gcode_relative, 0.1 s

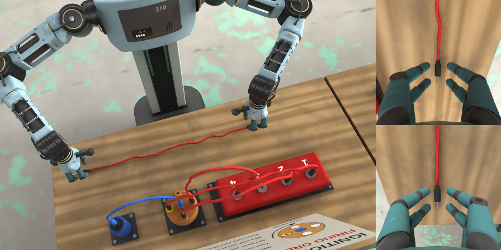R 435 -387 843, 0 0 -100, 100 0 0, 30, tips 18 -23 131, 19 23 131, -19 23 131, -19 -23 131. L 436 271 846, 1 0 -100, -100 -1 -1, 30, tips 19 23 131, 19 -23 131, -19 -23 131, -19 23 131. Base. Camera 907 -48 1878, -45 7 -89, 27 96 -6

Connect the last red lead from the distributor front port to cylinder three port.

T1 G91 G1 X-0.6 Y0.2 Z-2.9 A0.0 B0.0 C0.0 S30.2
T2 G91 G1 X-0.1 Y0.2 Z-3.3 A0.0 B0.0 C0.0 S30.2
